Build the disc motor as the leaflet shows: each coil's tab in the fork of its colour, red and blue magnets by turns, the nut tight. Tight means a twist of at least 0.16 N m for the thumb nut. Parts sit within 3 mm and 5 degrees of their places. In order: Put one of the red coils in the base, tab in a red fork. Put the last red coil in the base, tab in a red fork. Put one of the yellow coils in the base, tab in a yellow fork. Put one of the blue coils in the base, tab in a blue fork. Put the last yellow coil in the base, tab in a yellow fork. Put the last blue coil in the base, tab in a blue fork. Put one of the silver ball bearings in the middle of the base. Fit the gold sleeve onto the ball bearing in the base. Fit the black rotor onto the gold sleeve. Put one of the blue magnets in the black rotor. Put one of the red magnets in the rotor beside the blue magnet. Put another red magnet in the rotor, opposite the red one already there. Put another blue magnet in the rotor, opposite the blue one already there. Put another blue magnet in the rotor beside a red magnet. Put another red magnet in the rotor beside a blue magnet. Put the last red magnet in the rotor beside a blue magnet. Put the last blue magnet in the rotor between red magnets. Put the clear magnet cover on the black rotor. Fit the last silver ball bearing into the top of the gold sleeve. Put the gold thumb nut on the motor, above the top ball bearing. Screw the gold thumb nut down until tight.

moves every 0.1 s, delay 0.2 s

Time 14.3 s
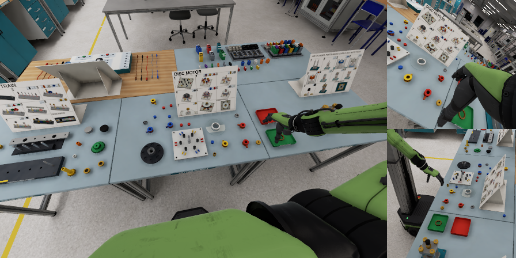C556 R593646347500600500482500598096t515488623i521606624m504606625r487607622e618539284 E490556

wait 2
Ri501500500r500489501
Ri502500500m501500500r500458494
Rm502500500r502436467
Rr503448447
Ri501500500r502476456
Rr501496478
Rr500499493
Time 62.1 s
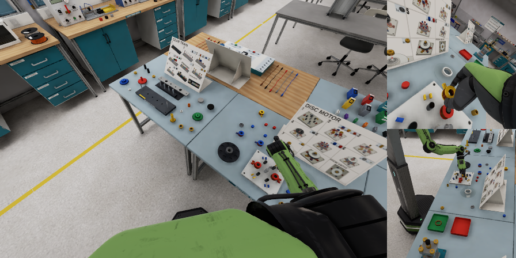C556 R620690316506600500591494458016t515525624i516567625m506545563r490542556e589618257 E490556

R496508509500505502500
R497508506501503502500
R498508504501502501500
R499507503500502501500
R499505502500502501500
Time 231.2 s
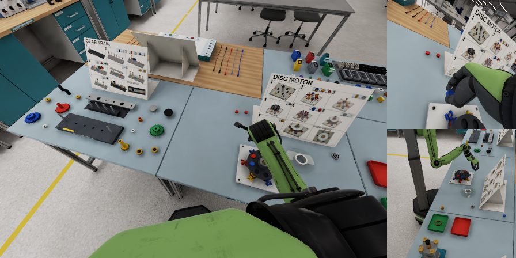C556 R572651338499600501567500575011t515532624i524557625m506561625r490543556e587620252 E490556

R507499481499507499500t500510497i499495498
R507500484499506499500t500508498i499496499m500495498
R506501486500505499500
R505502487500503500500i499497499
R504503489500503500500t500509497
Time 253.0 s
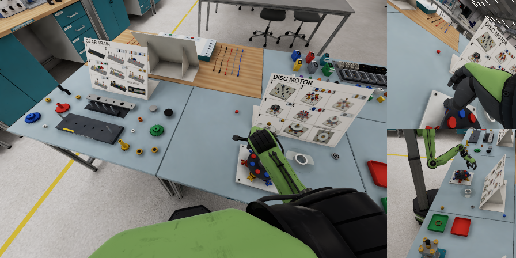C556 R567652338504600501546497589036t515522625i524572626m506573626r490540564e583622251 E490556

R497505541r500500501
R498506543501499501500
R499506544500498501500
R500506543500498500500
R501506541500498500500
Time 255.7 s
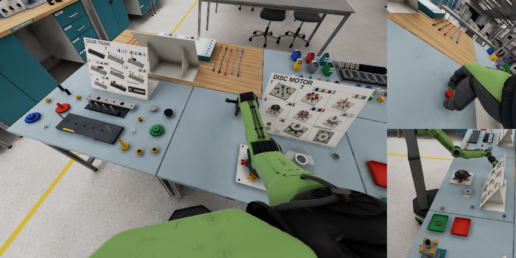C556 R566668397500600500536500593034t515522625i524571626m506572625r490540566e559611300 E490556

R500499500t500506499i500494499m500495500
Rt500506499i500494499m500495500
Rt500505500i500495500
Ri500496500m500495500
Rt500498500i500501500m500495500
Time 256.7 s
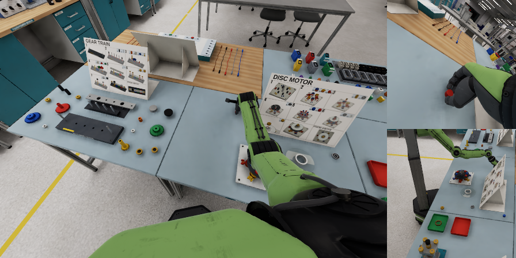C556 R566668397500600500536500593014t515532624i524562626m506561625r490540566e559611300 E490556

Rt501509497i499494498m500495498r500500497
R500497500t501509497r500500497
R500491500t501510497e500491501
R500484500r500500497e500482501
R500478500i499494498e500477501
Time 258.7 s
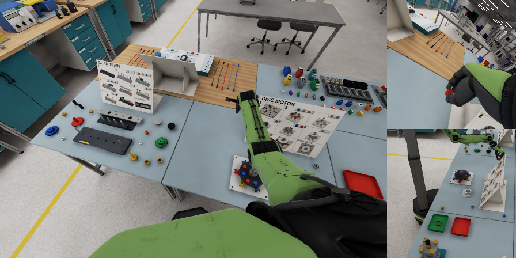C556 R566667397500600500536500593012t514534625i524561625m506561625r490543556e559611300 E490556

hold
hold
hold
Rt502512496m500494498
hold
R501500497
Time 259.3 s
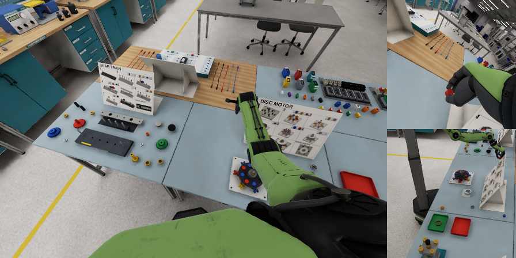C556 R566668397500600500536500593012t514534625i524561625m506561625r490543556e559611300 E490556

R503503493501501500500
R507507485501502500500
R511510478502503500500
R514513471503504499500
R515515464503504499500
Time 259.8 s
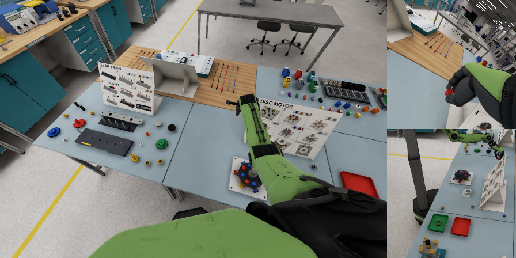C556 R569670392500600501538499592012t515534624i524561625m507561625r490543556e562615293 E490556

R515515460502504499500
R514514461501503499500
R514514462500503499500
R515514463500503499500
R516514463499503499500
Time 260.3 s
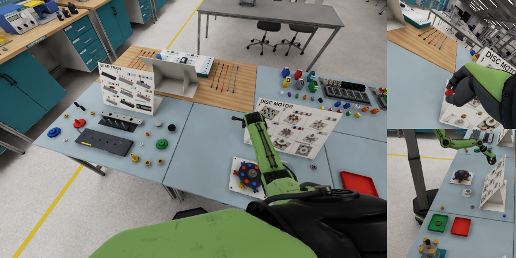C556 R577678373502600505544495590012t515534624i524561625m507561625r490543556e573623272 E490556

R517512462498503499500
R518511462498503498500
R517512462497502498500
R517512463497501498500
R517510462497501498500
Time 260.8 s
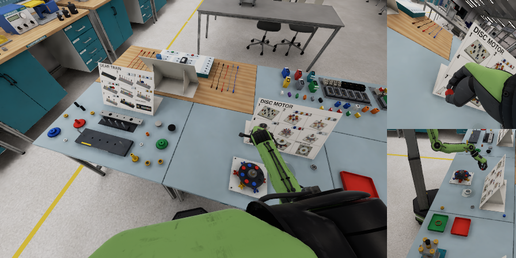C556 R587684352504600503549496587012t515534624i524561625m507561625r490543556e583622255 E490556

R517509461497500498500
R517509460497499498500
R513508458498496498500
R508505455498494499500
R501502458499492501500
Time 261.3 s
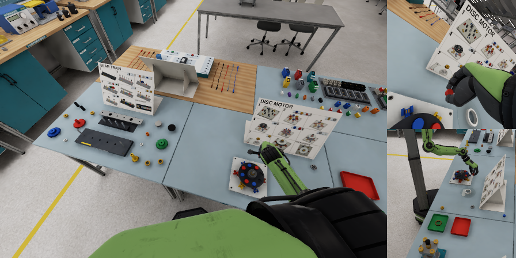C556 R596690331508600498548498588012t515534624i524561625m507561625r490543556e594615239 E490556

R495500463499491502500
R490500469499491503500
R488500474500492503500
R489501479500493503500
R489502482500494503500
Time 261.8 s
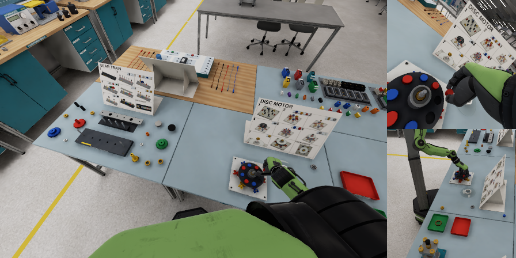C556 R595690311506600497534501594012t515534624i524561625m507561625r490543556e603605225 E490556

R490502485500495503500
R491502488500496503500
R493502490500497502500
R494502492500497502500
R496503494
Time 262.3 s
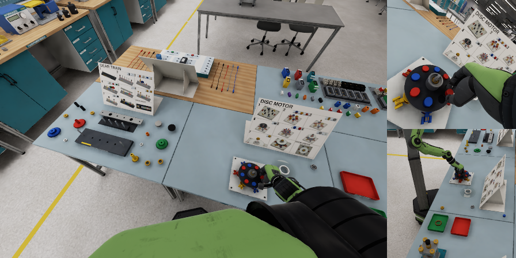C556 R590691303501600498525502597012t515534624i524561625m507561625r490543556e604602221 E490556

R497504496500499501500
R498504498
R499503499
R499502500
hold
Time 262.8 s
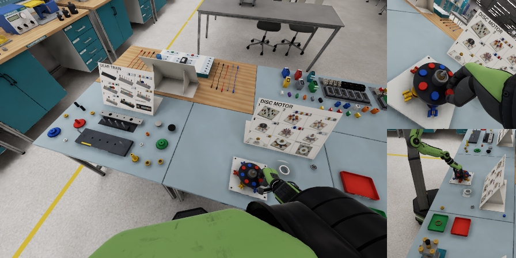C556 R588693300499600498522502598012t515534624i524561625m507561625r490543556e602602219 E490556

R500500500
hold
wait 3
R501499500
hold
Rt503511496m499494497
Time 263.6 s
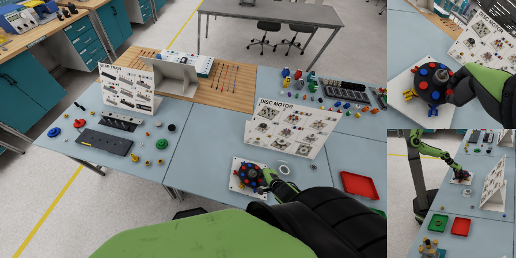C556 R588693300499600498522502598012t515534624i524561625m507561625r490543556e602602219 E490556

hold
hold
R500500501t501512497i499492497m500495498
R500501501
hold
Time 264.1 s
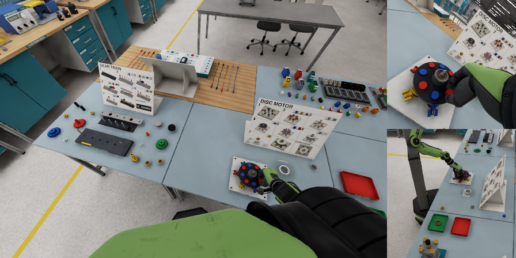C556 R588693301499600498522502598012t516534624i524561625m506560624r490543556e602602219 E490556

R500502500500500500500t502513496
R499503501
R499503500
hold
R500501500
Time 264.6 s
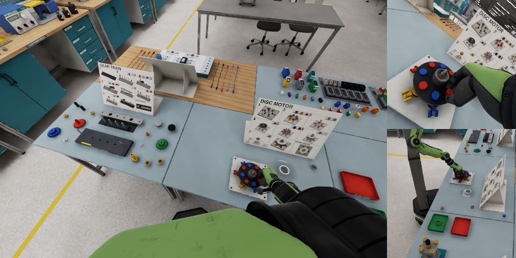C556 R588695301499600498522502598012t515534624i524560625m506560625r490543556e601604219 E490556

R500501500
R500501500
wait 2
Rt501510497i499495498m500496498
Rt500503499i500498499m500499499
Rt500499500i500501500m500501500
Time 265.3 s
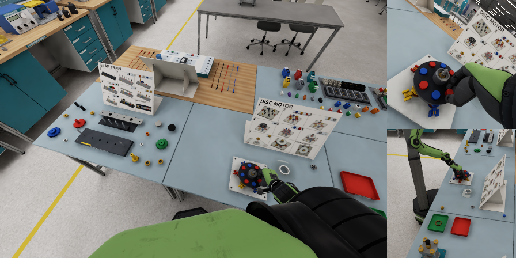C556 R588695301499600498522502598012t515534624i524561625m506560625r490543556e601604219 E490556

Rt500498500i500502500m500502500
Rt500497500i500503500m500503500
hold
hold
Rt500498500r500500501
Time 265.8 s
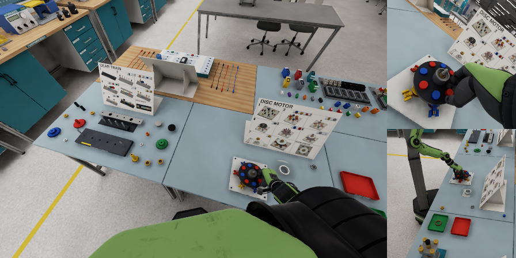C556 R588695301499600498522502598018t515530624i525564625m506564625r490543556e601604219 E490556

Rm500499500
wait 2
R500497501
R500492502
R501485502499500499500m500501500r500498503
R501480502499501498500i499500500r500498506
R503476507498503497500r500498507
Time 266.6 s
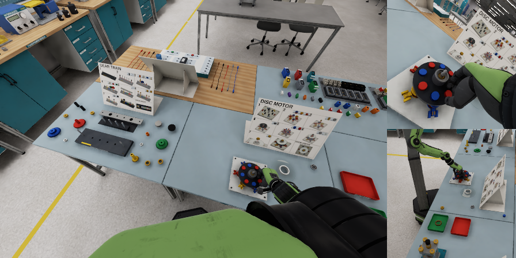C556 R588693301500600498522502598020t515529624i525564625m506563625r490543557e603602219 E490556

R504474511498505495500t500496500i499505501m500505501r500499506
R497475513499506496500t500493500i500508501m500508501
R487478515500506498500i500507500r500500502
R479479515501506500500
R474479514502506502500r500500501
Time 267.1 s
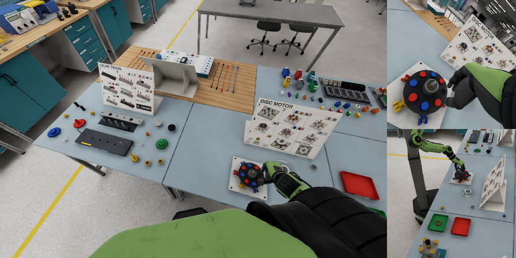C556 R588680306505600496530502595030t515524624i524570626m506570625r490540565e608598224 E490556

R474478513502506503500
R476478513502506503500
R480480510502506502500
R485484507501505502500
R490489504500504501500
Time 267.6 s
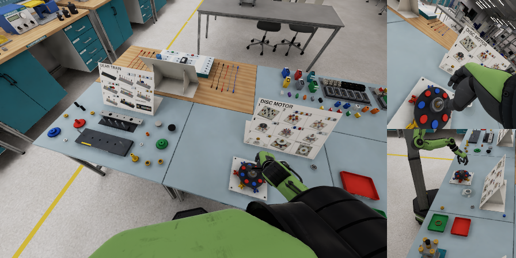C556 R577669313502600499540500592035t515522624i524572625m506572626r490540566e602606226 E490556

R494493503
R497497501500501500500
hold
hold
R500500500 E498500
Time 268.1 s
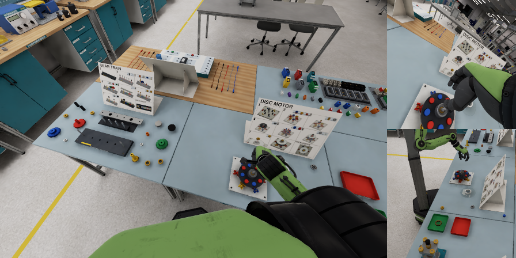C556 R571664315500600499545501589035t515522624i524572625m506572626r490540566e598610228 E490556

E485500
E460500
E428500
E396500
E371500
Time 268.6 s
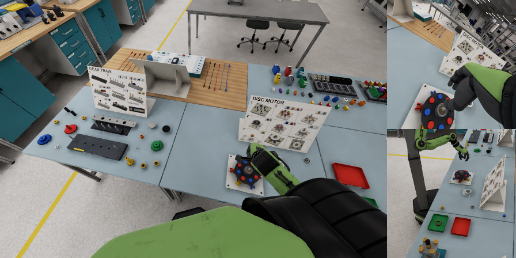C556 R559664324500600499533501595035t515522624i524572625m506572626r490540566e598610242 E482556

E354499
E347499
E351499
E365500
E389500
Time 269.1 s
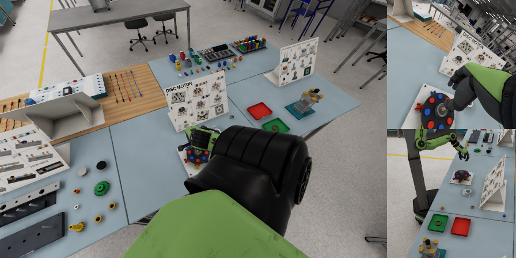C556 R480664339501600499459501591035t515522624i524572625m506572626r490540566e565610305 E438556

E421500
hold
hold
hold
hold
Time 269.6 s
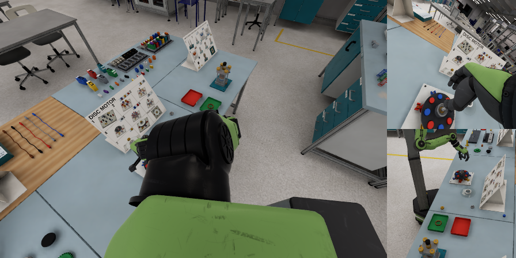C556 R439664321501600500426501567035t515522624i524572625m506572626r490540566e530610324 E415556

hold
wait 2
B500500502
B500500511
B500500525
B500500541
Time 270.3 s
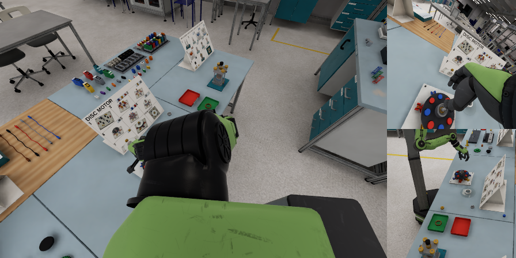C556 R438664320501600500425501566035t515522624i524572625m506572626r490540566e529610325 E414556

R498500499 B500500554
B500500563
B500500569
R500500499 B500500571
B500500569
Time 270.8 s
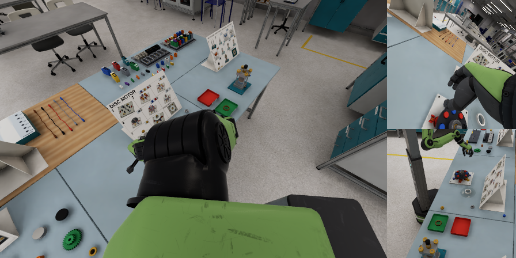C556 R438664320501600500425501566035t515522624i524572625m506572626r490540566e529611324 E414556

B500500563
B500500555
B500500542
R501500500 B500500527
B500500512
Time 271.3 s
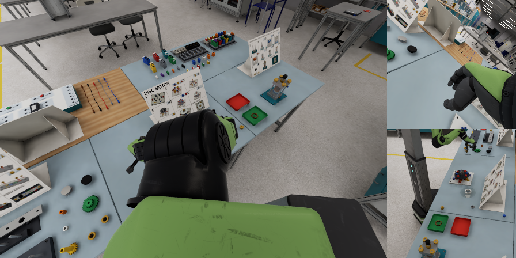C556 R438664320501600500425501566035t515522624i524572625m506572626r490540566e529611324 E414556

R502500501 B498500504
B494500503
B489500507
B484500511
B479500515
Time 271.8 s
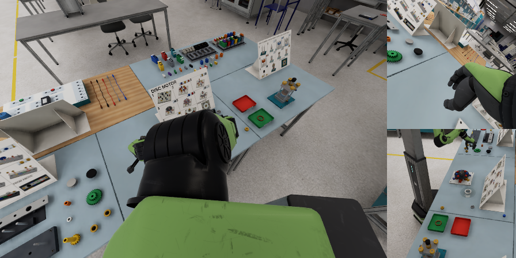C556 R438664320501600500425501566035t515522624i524572625m506572626r490540566e530610325 E414556

B475500518
B470499521
B466499525
B461499527
R500499499 B457499529
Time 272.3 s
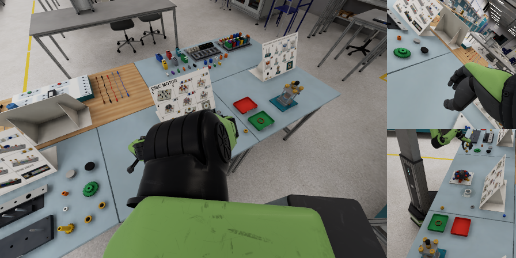C556 R438664321501600500425501566035t515522624i524572625m506572626r490540566e530610325 E414556

B453499532
B450498535
R501500500 B446498539
B442498540
B440498542
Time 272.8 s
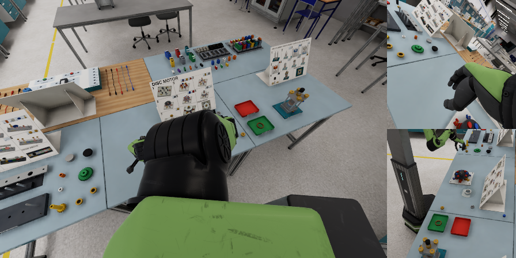C556 R438664320501600500425501566035t515522624i524572625m506572626r490540566e529611325 E414556

B437497544
B434497546
B432497547
B431497549
R500500500 B429496550
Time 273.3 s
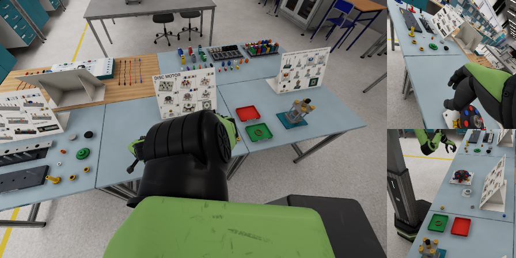C556 R438664321501600500425501566035t515522624i524572625m506572626r490540566e529611325 E414556

B427496551
B426496550
B426496550
B425496551
B425496552
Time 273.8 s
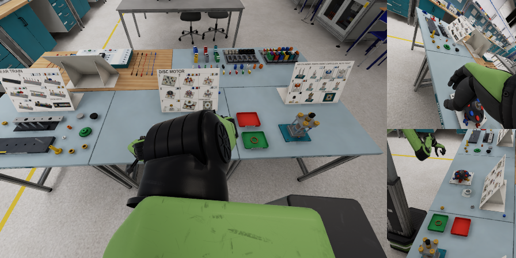C556 R438664321501600500425501566035t515522624i524572625m506572626r490540566e529611325 E414556

B425496552
B426496551
B427496550
B428496550
B429496548
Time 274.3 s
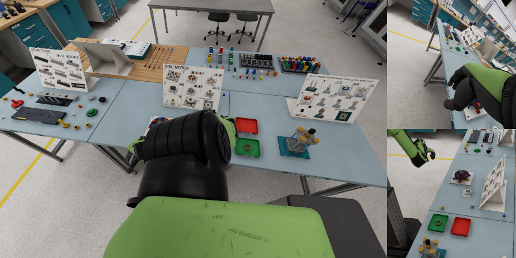C556 R438664320501600500425501566035t515522624i524572625m506572626r490540566e529611325 E414556

B431497547
B433497546
B436497545
B438497543
B441497541
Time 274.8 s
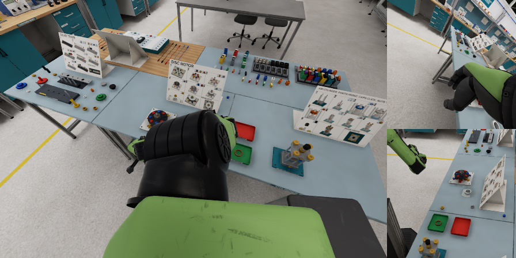C556 R438664320501600500425501566035t515522624i524572625m506572626r490540566e529611325 E414556

B444497538
B448498535
B451498532
B455498530
B458499526
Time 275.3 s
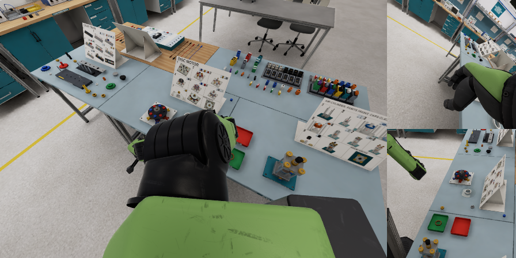C556 R438664320501600500425501566035t515522624i524572625m506572626r490540566e527611325 E414556

R500500500 B463499522
B467499521
B472499518
R499501500 B476499513
B481500510
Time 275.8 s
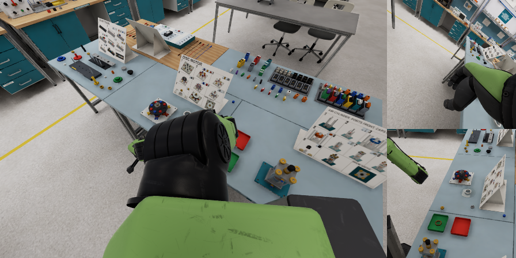C556 R438664320501600500425501566035t515522624i524572625m506572626r490540566e528610325 E414556

B486500508
B490500506
B495500504
hold
hold
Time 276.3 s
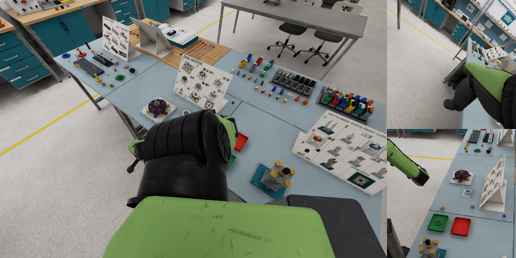C556 R438664321501600500425501566035t515522624i524572625m506572626r490540566e529610325 E414556

B499500499
B492500494
B481500485
B469501473
R505498500 B458502460
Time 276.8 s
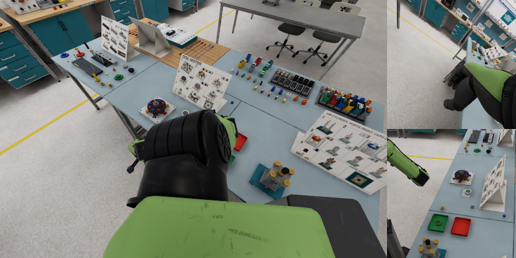C556 R439664320501600500425501566035t515522624i524572625m506572626r490540566e531610324 E414556

B449503453
B442503450
R501499500 B437503447
B436504445
B437504445
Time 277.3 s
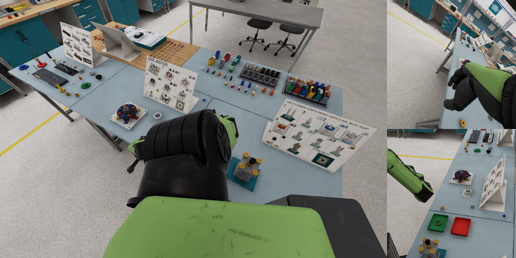C556 R438664320501600500425501566035t515522624i524572625m506572626r490540566e530610324 E414556

B440504450
R499500499 B445503456
B454502464
B464502472
B475501480
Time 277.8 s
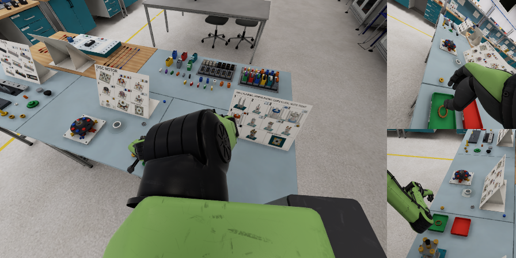C556 R438664321500600500425500566035t515522624i524572625m506572626r490540566e528610325 E414556

R496501500 B488501492
hold
hold
R497501499
hold
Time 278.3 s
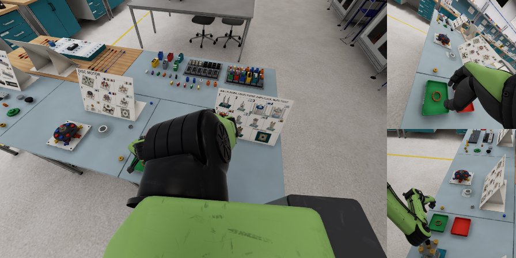C556 R438664321501600500425501566035t515522624i524572625m506572626r490540566e529610325 E414556

hold
hold
hold
hold
hold
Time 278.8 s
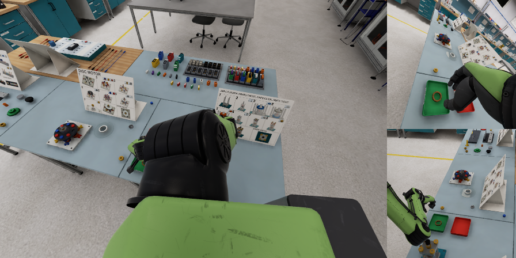C556 R438664320501600500425501566035t515522624i524572625m506572626r490540566e529610325 E414556

B500500500
B501500497
B505500488
B510500477
B515500465
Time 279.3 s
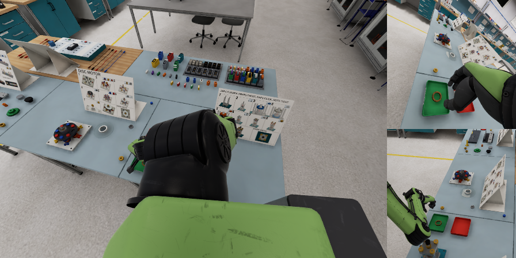C556 R438664321501600500425501566035t515522624i524572625m506572626r490540566e528610325 E414556

B519499454
R500500501 B523499444
R501500501 B527498437
B530498430
B532498425
